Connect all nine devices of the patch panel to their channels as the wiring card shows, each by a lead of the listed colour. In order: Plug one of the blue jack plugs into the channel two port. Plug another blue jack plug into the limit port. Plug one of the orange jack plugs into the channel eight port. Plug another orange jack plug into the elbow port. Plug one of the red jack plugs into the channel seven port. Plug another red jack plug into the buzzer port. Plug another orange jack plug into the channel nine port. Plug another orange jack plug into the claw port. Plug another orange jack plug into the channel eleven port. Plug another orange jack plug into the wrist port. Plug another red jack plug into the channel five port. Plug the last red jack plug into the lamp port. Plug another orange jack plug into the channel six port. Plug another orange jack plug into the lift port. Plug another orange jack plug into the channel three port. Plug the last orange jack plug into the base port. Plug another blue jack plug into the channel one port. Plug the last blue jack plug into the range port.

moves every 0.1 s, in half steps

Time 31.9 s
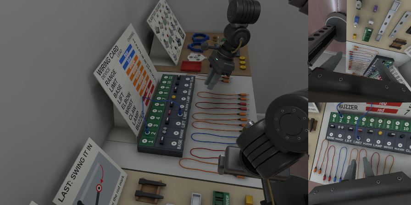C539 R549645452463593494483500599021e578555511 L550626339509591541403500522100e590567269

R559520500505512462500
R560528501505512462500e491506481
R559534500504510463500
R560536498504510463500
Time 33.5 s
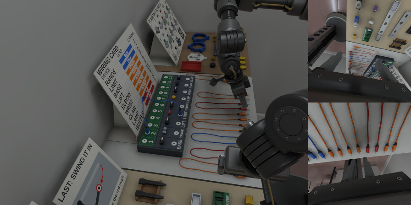C539 R586670452539592497508500600021e571578508 L550626339509591541403500522100e590567269

hold
hold
R500506500499502492500
R500514500499502484500
R499522502498502479500
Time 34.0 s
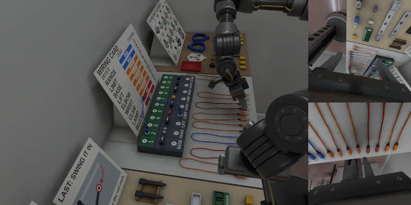C539 R586672451546589496509500600021e571580507 L550626339509591541403500522100e590567269

R497526500499504474500e490528483
R496528502498504472500e493530475
R499528502495504472500e493534475 Le503496500
R499526502496504478500
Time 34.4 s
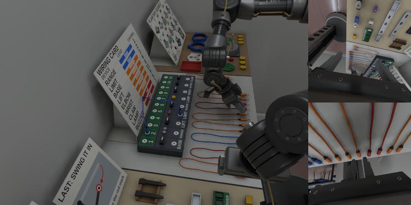C539 R586677452562578492512500599021e570587503 L550626338509591541402500522100e590567269

R499524502498502482500
R500526500500502490500
R500524500501502496500
R500516500
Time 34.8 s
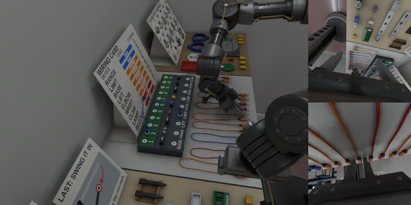C539 R585682452568573491513500599021e569592499 L550627339509591541403500522100e590566269

hold
hold
R500498500500500500478
hold
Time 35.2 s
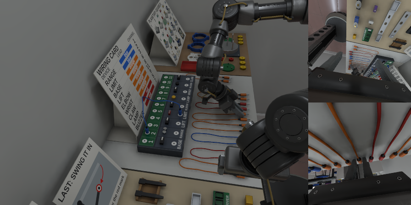C539 R585683452568573491513500599012e569593498 L550626339509591541403500522100e590566269

hold
hold
R500496503499498502500
R499478502500498507500
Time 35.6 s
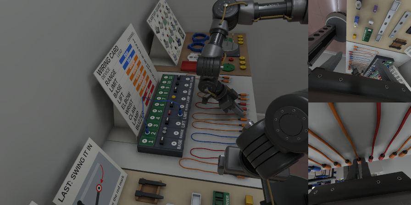C539 R585682452567574492512500599011e569593499 L550627339509591541403500522100e590566269

R493456503501496516500
R483438507503494524500
R474428513504492530500
R456426520502490531500
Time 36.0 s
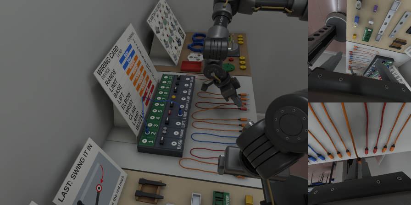C539 R581669454552585496508500600011e570581504 L550627339509591541403500522100e590566269

R440428526503490534500
R433434529502490536500
R432440530502490536500
R433450529502490536500
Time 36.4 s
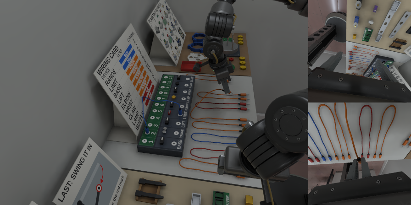C539 R567655460529596500500500600011e574564508 L550627339509591541403500522100e590566269

R433460529499490536500
R433472529499490536500e521460522
R430478529499490536500
R432484527498490538500
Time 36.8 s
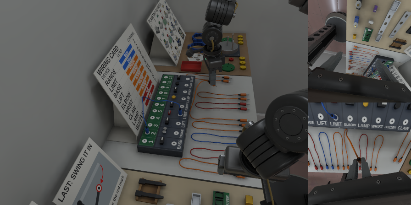C539 R552649466504600500493500600011e578555513 L550626339509591541403500522100e590566269

R432488527498490538500
R432490527496490537500
R433492526496490537500
R433496526493490537500
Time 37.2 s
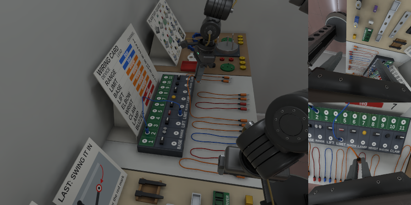C539 R538647471477597497485500599011e582555520 L550627339509591541403500522100e590566269

R433498526493490537500
R432498527493490537500e519520543
R433498526493490537500
R434500524492490536500
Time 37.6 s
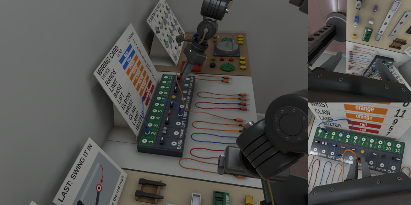C539 R523647476454588490478499597011e586559529 L550627339509591541403500522100e590566269

R435502523490490535500
R437500524490490535500
R443498521490492532500
R457500516491494526500
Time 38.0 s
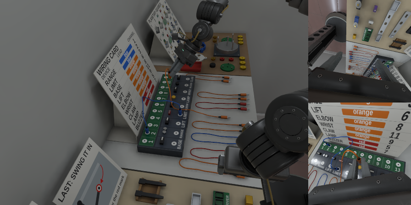C539 R511647481436574481472500596011e590569539 L550626339509591541403500522100e590566269

R472500512494496518500
R485500507497498510500
R493500503
hold
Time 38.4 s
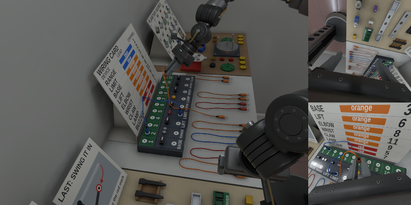C539 R508647482431570479470500595011e592573542 L550626339509591541403500522100e590566269

R500500500
hold
hold
hold
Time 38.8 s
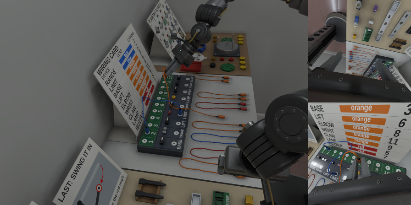C539 R508647482431570479470500596011e592573542 L550627339509591541403500522100e590566269

hold
R500500500
hold
hold
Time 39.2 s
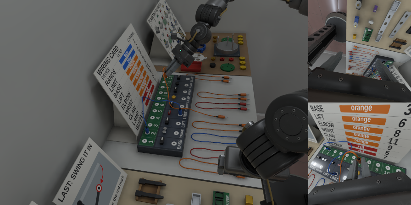C539 R508647482432570479470500595011e592573542 L550627339509591541403500522100e590566269

hold
hold
R485506514
R470518528e500514503
R466540535499498502500e496524499
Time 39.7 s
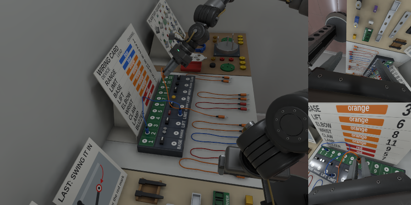C539 R505648485432570479470500595011e591575542 L550626338509591541403500522100e590566269

R469558530e491538496
R483568517e494552498
R494564505e491548496
R500554500
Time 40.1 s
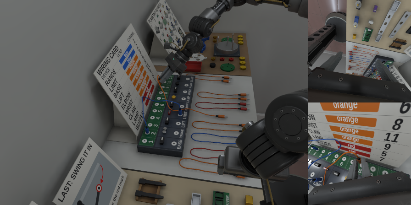C539 R500662489431569478470500595011e590584541 L550626339509591541403500522100e590566269

R501542498
R502528501
R502518501
R500514500
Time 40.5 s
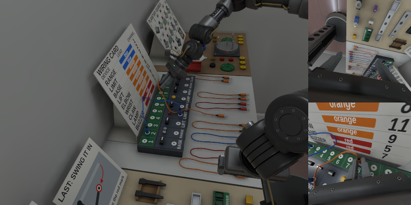C539 R500668489431569478470500595011e589588540 L550627339509591541403500522100e590566269

R500516500
R500518500
R502524501
R502530501
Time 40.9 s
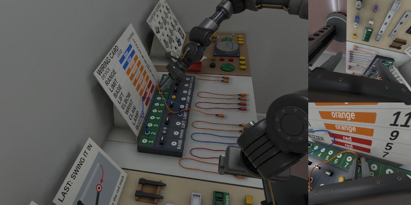C539 R500671489430568478470500595011e589591540 L550626339509591541403500522100e590566269

R504532501
R504532501
hold
hold
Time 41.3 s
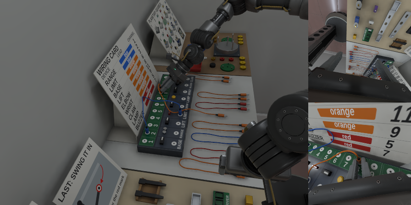C539 R501672489429567478470500595011e590592540 L550626338509591541403500522100e590566269

hold
hold
hold
hold
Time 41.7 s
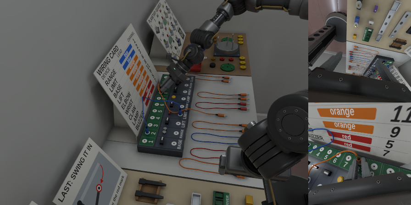C539 R500672489429567478470500595011e590592540 L550626338509591541403500522100e590566269

hold
R500510500
R500500500
R500498500
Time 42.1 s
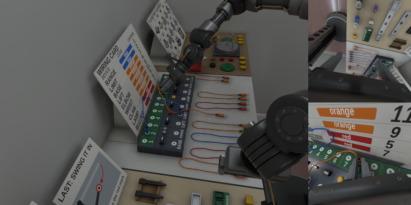C539 R500672489431569478470500595011e589592540 L550627339509591541403500522100e590566269

hold
hold
hold
hold
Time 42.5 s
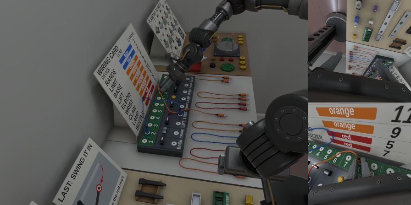C539 R500672489431569478470500595011e589591540 L550626339509591541403500522100e590566269

R500502500
R500508500500502500514
hold
hold
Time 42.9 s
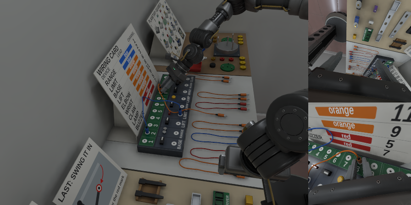C539 R501673489431569479470500595024e589592540 L550626339509591541403500522100e590566269

hold
R503496500
R517476504
R532452510
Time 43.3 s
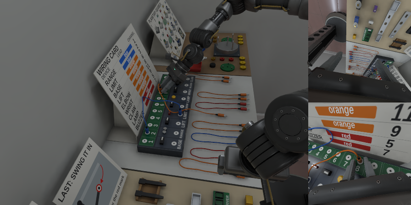C539 R502672489431569479470500595025e590591541 L550627339509591541403500522100e590566269

R550432516e537446541 Le500502500
R563422518e546438545
R572422512502502494500e542430534
R574432499503506485500
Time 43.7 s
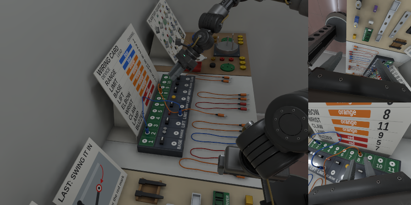C539 R514656492432570479471500596025e598578549 L550626339509591541403500522100e590566269

R564452479506512475500
R551472463508516469497
R547484455508518464500
R548486456508520464500
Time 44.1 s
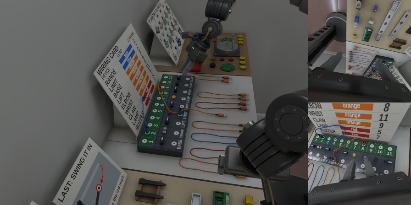C539 R526649486445583489481501598023e594564542 L550627339509591541403500522100e590566269

R550492457507520463500
R550500457504520463500
R550510454504520463500e459472427
R548518453502518462500e461486431
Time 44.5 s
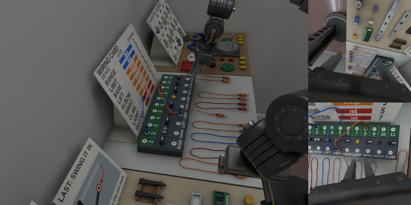C539 R537648477467594498495500600022e585556527 L550626339509591541403500522100e590566269

R548526453501518464500e463502437
R551532453498518464500e468514445
R552534454498518464500e469522451
R551538453497518463500
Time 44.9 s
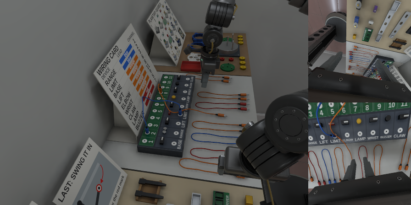C539 R547655467493600501509500600022e578558515 L550627339509591541403500522100e590566269

R549542451495518465500
R549546451494518467500
R547546455493518468500
R544544455492516470500
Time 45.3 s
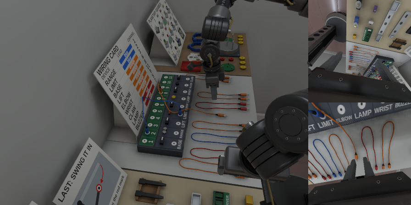C539 R558664457517598496522500598022e573568508 L550627338509591541403500522100e590566269

R534534465493512475500
R525526476496510482500
R514514488
hold
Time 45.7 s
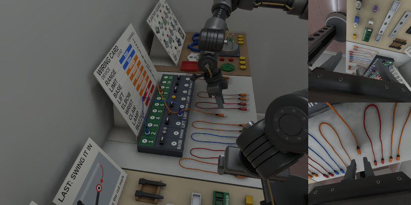C539 R563670452530595491529500596022e571576505 L550627339509591541403500522100e590566269

R501500498498500499500
hold
hold
R500500503
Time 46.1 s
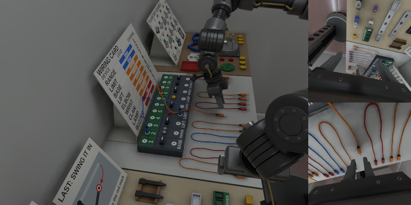C539 R563670451530595491529500596022e571576505 L550627339509591541403500522100e590566269

hold
R500506500499500494500
R500514500496500488500
R499522502492502480500
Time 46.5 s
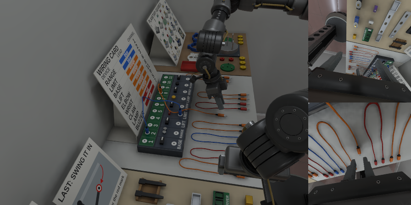C539 R563671452534593490529500596022e571578505 L550626339509591541403500522100e590566269

R499526502491502474500
R499528502491500471500
R500528500492500473500
R500526500493502478500
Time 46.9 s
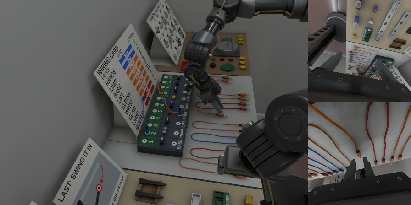C539 R563677452552584484530500595022e569585499 L550626339509591541403500522100e590566269

R500524500494502484500
R502524501497500490500
R500524500498500496500
R500516500
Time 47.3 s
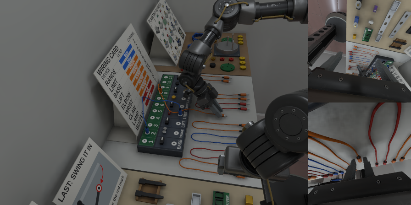C539 R563682452559579481531500595022e568591493 L550627339509591541403500522100e590566269

hold
hold
R500500500500500500478
hold
hold
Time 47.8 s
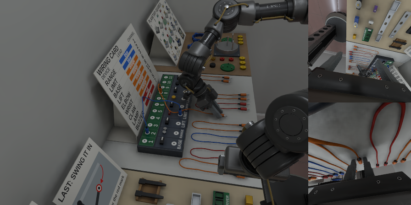C539 R563683452559579481531500595014e568591493 L550627339509591541403500522100e590566269

hold
hold
hold
R500496503502500501500
R499478502503498507500
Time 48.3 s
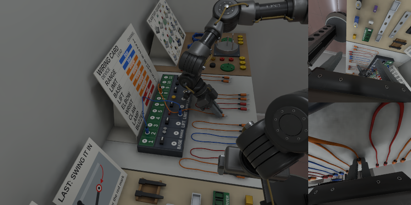C539 R563682452558579481531500595012e568591493 L550627339509591541403500522100e590566269

R496458502504496515500
R492446501505494523500
R486446502508494527500
R480456503510494531500
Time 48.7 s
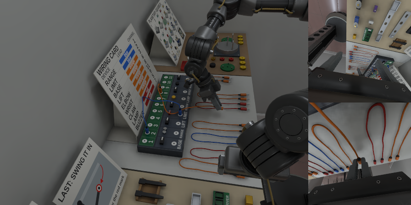C539 R561672452544589488527500596012e569581500 L550626339509591541403500522100e590566269

R474466501510492534500e508446513
R472474502510492534500e507452507
R472476502509492536500e508456506
R472476502507492535500
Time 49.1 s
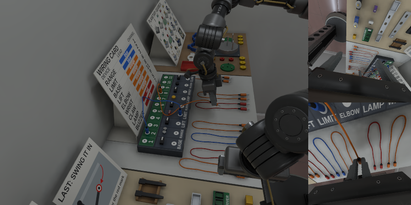C539 R555666453520598496521500598012e571571502 L550627338509591541403500522100e590566269

R470476504506492536500
R469478502506492536500
R470482501506492536500
R470484501506490536500
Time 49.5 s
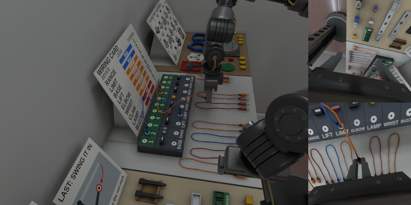C539 R548662453494600501515500599012e572565503 L550626339509591541403500522100e590567269

R470484501506492536500
R472486502506492536500
R472488502503492537500
R470488501503492537500
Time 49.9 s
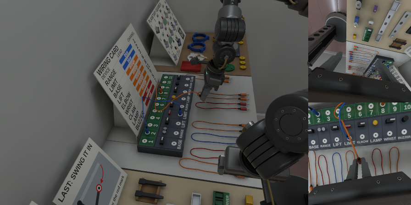C539 R542659453468595503509500600012e573562502 L550627339509591541403500522100e590567269

R470488501503492537500
R471490499503492537500
R472492498501492537500
R472492498501492537500e495504487
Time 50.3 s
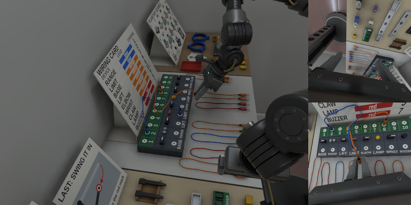C539 R536657453443582501503500600012e572562501 L550627339509591541403500522100e590567269

R474492499501492537500e494510488
R474492499500492534500e493520490
R477494498500492532500e493524495
R481494499500494524500
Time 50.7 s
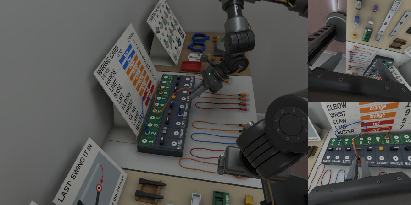C539 R530655452426567498497500600012e571565499 L550627339509591541403500522100e590566269

R490496500500496517500
R494498501500498510500
hold
R497500500500500503500
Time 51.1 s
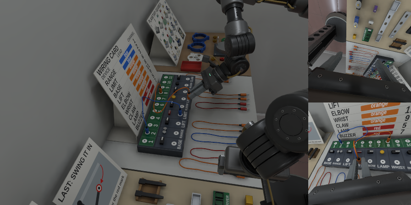C539 R529655452422562497496500600012e571567499 L550627339509591541403500522100e590566269

R500500500
hold
hold
hold
R486506520
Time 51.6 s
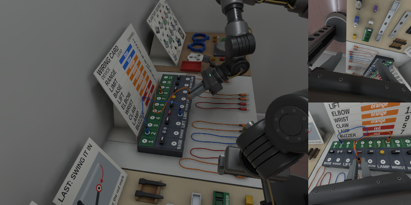C539 R529655452421561497496500600012e570568498 L550627339509591541403500522100e590566269

R472514539
R468532546
R472546539e516552570
R485548521e512562553
